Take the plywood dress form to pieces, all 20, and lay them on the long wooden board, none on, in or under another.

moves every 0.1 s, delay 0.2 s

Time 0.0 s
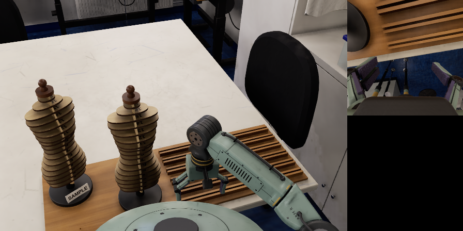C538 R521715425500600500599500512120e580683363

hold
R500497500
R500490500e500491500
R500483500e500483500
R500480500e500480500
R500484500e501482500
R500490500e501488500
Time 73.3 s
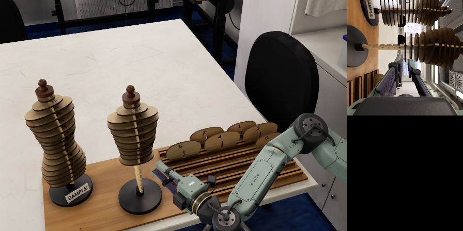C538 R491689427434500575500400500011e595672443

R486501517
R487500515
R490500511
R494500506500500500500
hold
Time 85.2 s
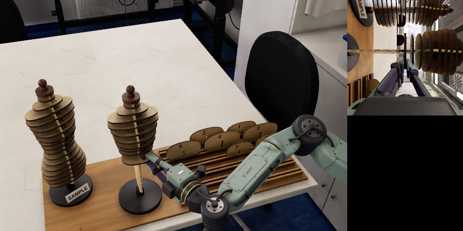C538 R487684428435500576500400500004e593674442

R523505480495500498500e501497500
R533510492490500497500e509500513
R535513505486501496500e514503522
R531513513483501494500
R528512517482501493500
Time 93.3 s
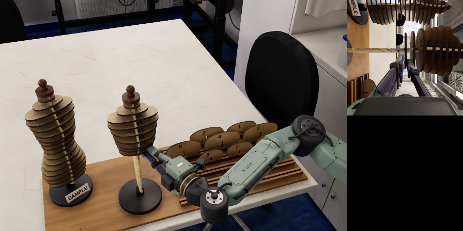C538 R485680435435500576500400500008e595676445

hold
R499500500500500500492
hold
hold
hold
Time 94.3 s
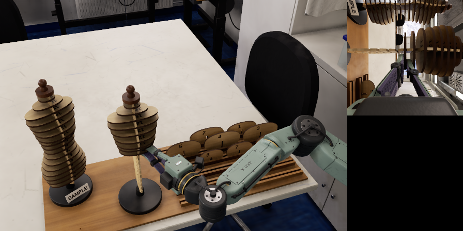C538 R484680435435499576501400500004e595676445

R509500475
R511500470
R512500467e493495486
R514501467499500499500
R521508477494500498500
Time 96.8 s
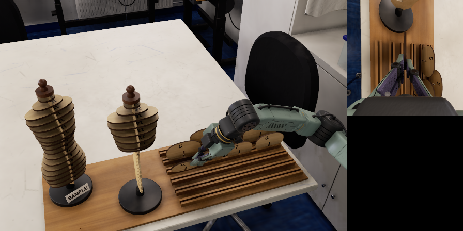C538 R520707455456589513471472592004e622694473

R494511528484500494500
R493516525488500496500
R494519520493501498500
R497517512497501499500e501505501
R498513505
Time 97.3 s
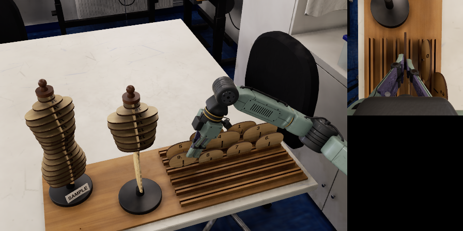C538 R517714469464593489470499595004e619700471

R498507507
R496504511
R497506508
R500507501
R501509499
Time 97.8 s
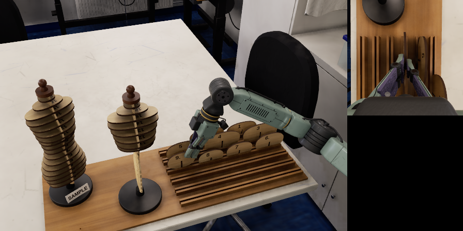C538 R516718472465593487470502595005e618700471

R501510498
R500506498
R500502499
hold
hold
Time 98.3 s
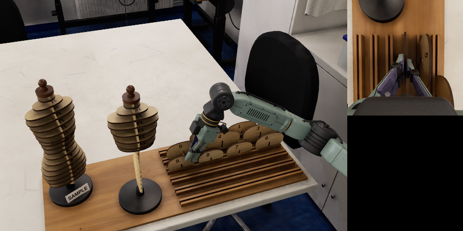C538 R516721471464593489470500595004e620703472

R500501500500500500514
R500501500500500500506
hold
hold
R502495500
R505486502
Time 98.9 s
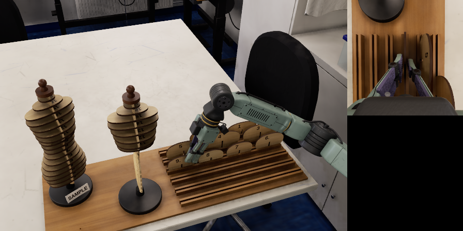C538 R516722471464592489470500595012e620703472

R505476499503500501500
R501470491508500502500
R497472484512500504500
R493478481515500505500e500482498
R491485481517500505500
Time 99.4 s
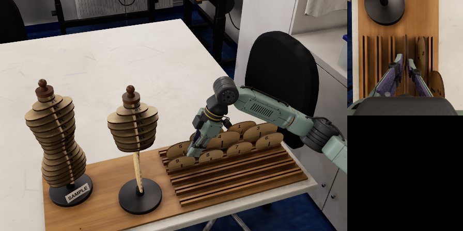C538 R517710469461592496470491595012e620696472

R490486481517499506500
R490487480517499506500
R490488480517500506500
R490488480517500506500
R491488480517500506500
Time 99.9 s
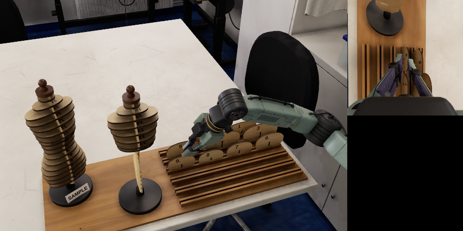C538 R512702458452584525472458587012e618688469

R491487479517500506500
R491488480517500506500
R491488479517499506500e490483488
R492488479517500505500e489482486
R492487479517500505500e487483484
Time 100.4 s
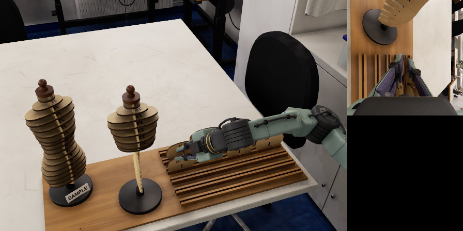C538 R507695447444566550479430568012e613680464

R492487480517500506500e488485484
R492486479517500506500
R493487479517499506500
R493486479517499506500
R493486480517500505500
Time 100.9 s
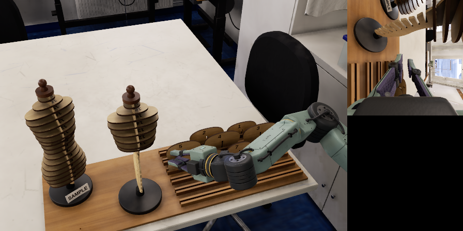C538 R502688435438540567487410541012e605672455

R492483479517500506500
R492483481517500506500e486498483
R490484486515500505500e487503486
R486485493512500504500e489504489
R487488498508500503500e492506494
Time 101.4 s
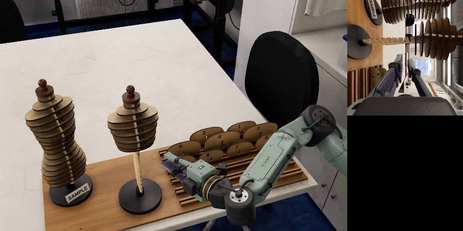C538 R498679424435509575497401510012e598669445

R493495501e496509500
R497499502e499508503
hold
hold
hold
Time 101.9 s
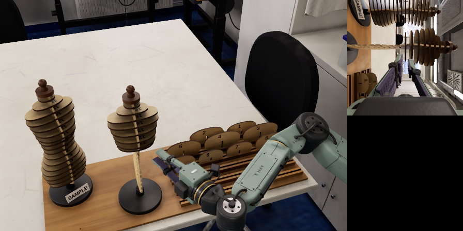C538 R493675424435500576500400500012e595672443

R495500506500500500497
R489500513
R486500516
R485500517
R487500515
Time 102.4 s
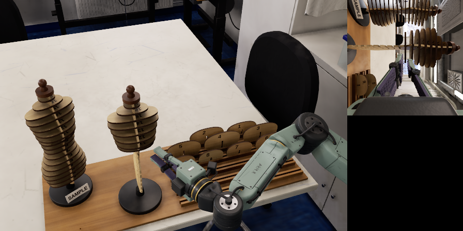C538 R490675428435500576500400500008e595673444

R490500512
R494500507
hold
hold
hold
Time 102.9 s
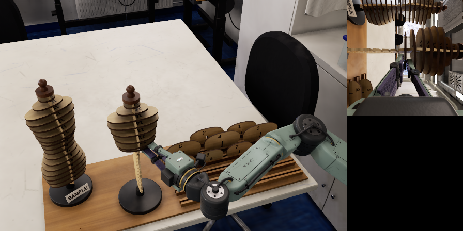C538 R485675434435500576500400500008e595675445

R500500500500500500492
hold
hold
hold
hold
hold
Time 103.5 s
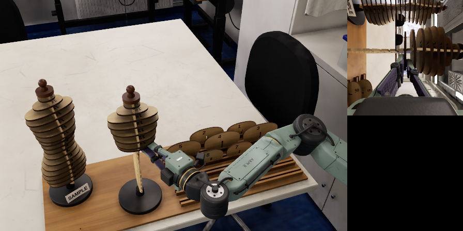C538 R485675434435500576500400500005e595675445

R502500495
R505500486
R508499476e496495491
R511499469e494494488
R512500466e492496486
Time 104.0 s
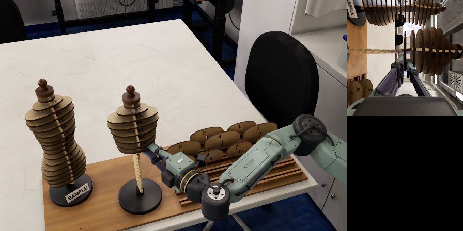C538 R486675430435500576500400500004e594674443

R513500464e491497484
R519504473499500500500e496498492
R530512490496500499500
R538517506491500497500
R539518516486501495500
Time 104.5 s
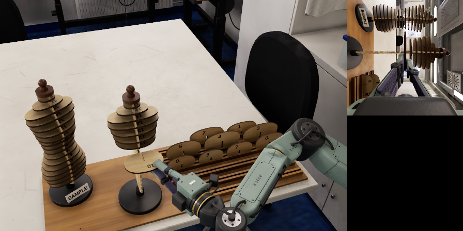C538 R495676413434501575500400502004e592673439

R539519520483501494500
R537517522483501494500e523510531
R537516524483501494500e530500530
R537515524483501494500e536494530
R537514524482501494500e539494528
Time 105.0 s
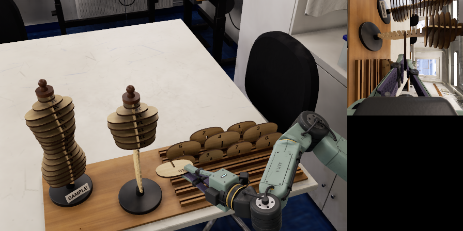C538 R516686422435527571491405528004e605677457

R537514525482501493500e544494528
R537514526482501493500e549494527
R537512526482501494500e550500525
R536511526483501494500e552504523
R536511527483500494500e554507520
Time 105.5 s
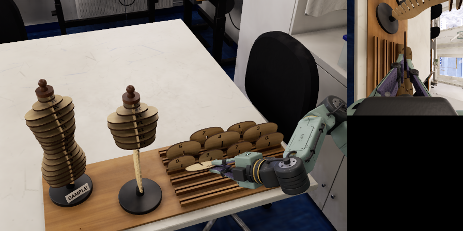C538 R537694435441556558481420557004e630675471

R536510528482500494500e551518519
R536510528482501494500
R535510528483501494500
R535509529483500493500
R535508530482500493500e538526505
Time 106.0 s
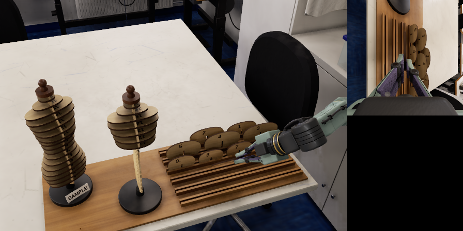C538 R557699449448577537475445580004e656686481

R534508530483501494500e544514501
R533508530483501494500e540510498
R534508530483500494500e534518498
R533510531483500494500e533513496
R532512533485501494500e532505494
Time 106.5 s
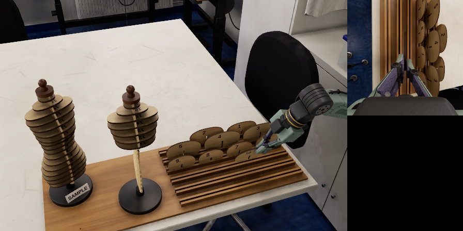C538 R576704465457590509471477593004e677697481

R527514530489501496500e524510495
R518518524493500498500
R509520516497500498500
R503516506
R499510505
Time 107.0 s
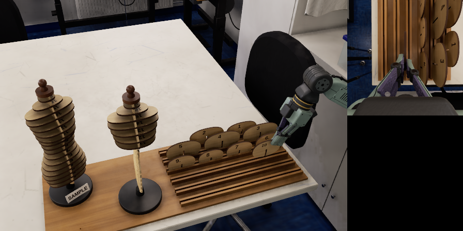C538 R590712480463592488470500595004e689704479

R497504510
R496504510500500500500
R498507503
R500507498
R501509496
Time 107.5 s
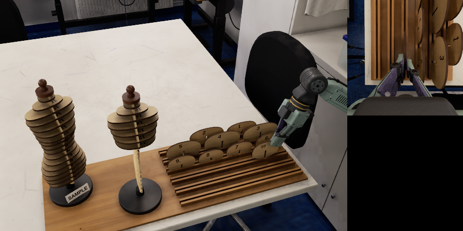C538 R589716483465593487469501595004e688706479

R501507497
R501503498
hold
hold
R500501499499500499514
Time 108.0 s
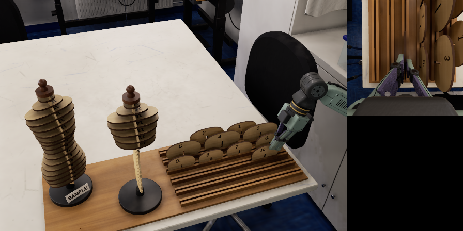C538 R590719482464592489470499595004e689708479

R500501499499500499506
hold
R500500500500500500500
R502494501
R506484502
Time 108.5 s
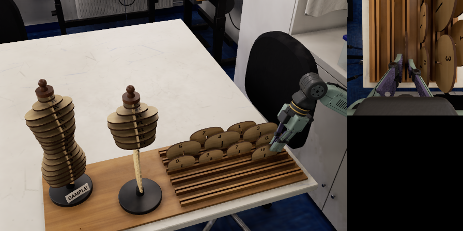C538 R590719482464593489470500595012e689708479

R499476498502500500500e497482501
R483471489505500502500e486473504
R468473481509500503500
R462479478514500505500
R461484477518500506500
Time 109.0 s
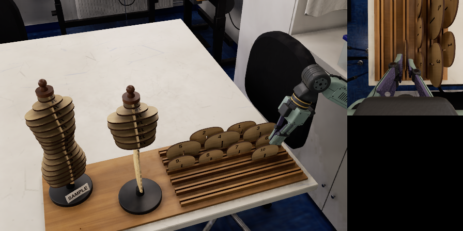C538 R583707478462592496470492595012e684698480

R461486477519500507500
R460487476518500507500
R460487477518499507500e470471496
R461487476518499507500
R462487476518500507500
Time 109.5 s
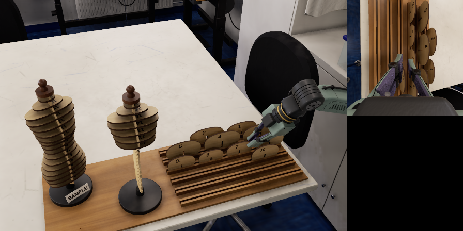C538 R561699465452584526472457586012e668683480

R462487475518500507500
R462487475518500506500
R463487475518500506500e453486487
R463486475519499507500e450493485
R462486474519499507500e449498483
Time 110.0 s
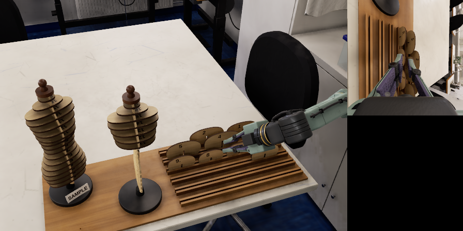C538 R541692452444564552479428566012e645670474

R463485474518500507500e452493478
R464485473518500507500e456488474
R465485473518500506500e457496474
R465484473518500506500e458498471
R465484473519499506500e461501471
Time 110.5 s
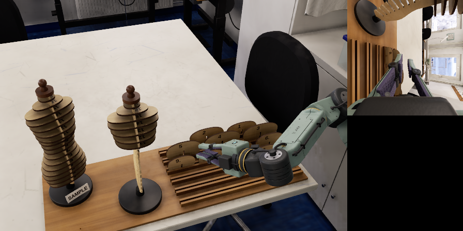C538 R520683437437536569488408537012e619666462

R466481473519499507500e464503471
R465481473518500507500e465507470
R466482479515500505500e471509474
R469484489510499503500
R476489498505499502500
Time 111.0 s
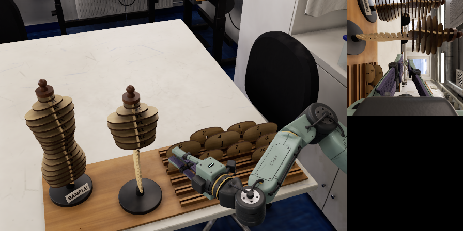C538 R500673423435505576499400505012e599668445

R488496502e495507497
R496500503501500500500e498508502
hold
hold
hold
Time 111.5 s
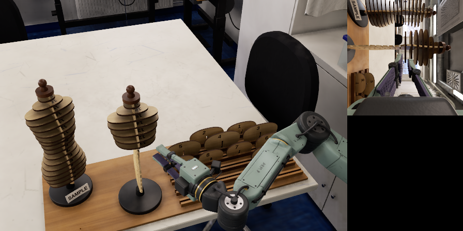C538 R494670423435500576500400500012e595670442

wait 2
R494500506500500500497
R489500513
R486501516
R486501516
R487500514
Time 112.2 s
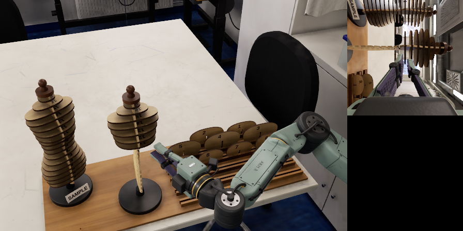C538 R491670426435500576500400500008e595672443

R490499512
R494500507
hold
hold
hold
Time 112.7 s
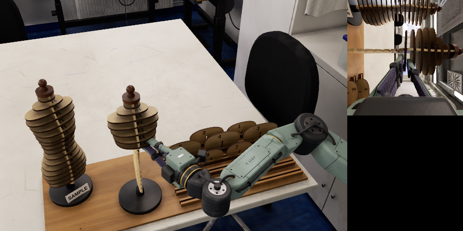C538 R485670433435500576500400500008e595673444

R500500500500500500492
hold
hold
hold
hold
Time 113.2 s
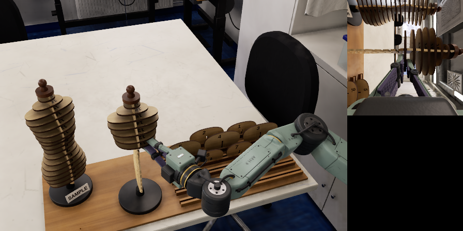C538 R485670432435499576501400500005e595673444

hold
R501500498
R504500489
R508500478
R511500468e494494487
R513500463e492494484
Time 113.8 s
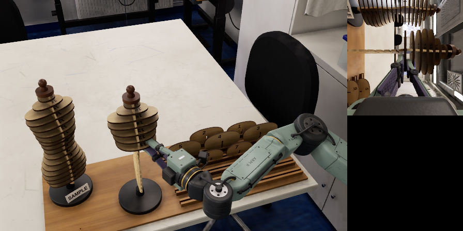C538 R487670428435499576501400500004e594673442

R514500459e490497482
R516502461499500499500e491497483
R522513479495500498500e498502498
R528525500491501497500e505510516
R529530514486501496500e510515526
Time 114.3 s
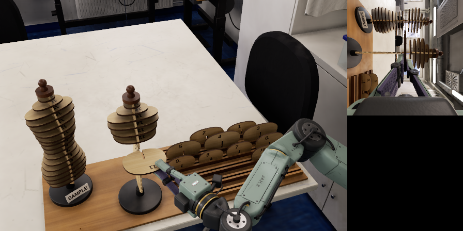C538 R496673409434503575499400503004e590671435

R527527519483501495500
R526524521482501494500
R526523523482501494500e520511530
R526523524482501493500e527500530
R527521524482500493500e532494529
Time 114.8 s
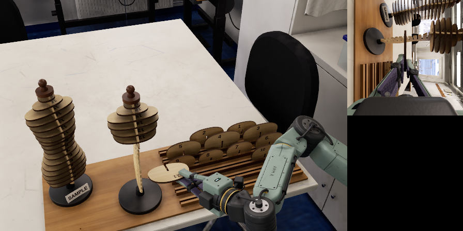C538 R511687418436531571490406532004e598679451

R527518525481501494500e536493529
R527517525481501494500e537499529
R527516525482500493500e539502528
R528515526482500493500e540507527
R528513526482501494500e537517525
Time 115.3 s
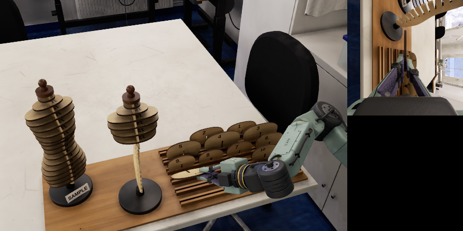C538 R527698431442560555480424562004e618678467

R528512527482501494500e535525523
R528510528482500493500e535526520
R528509528482500493500e535524517
R527507528482500494500e539512513
R527506528483501494500e538508510
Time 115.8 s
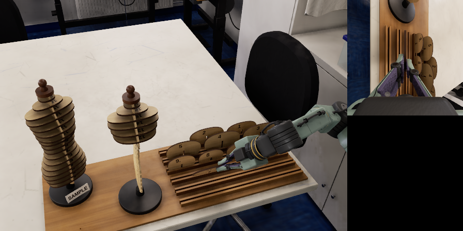C538 R543704446450582530473453584004e638690478

R528504530482501494500e533515508
R527503530482500493500
R525503532483500493500e523515504
R524505533484500494500e525503502
R514510529488500496500e518501501
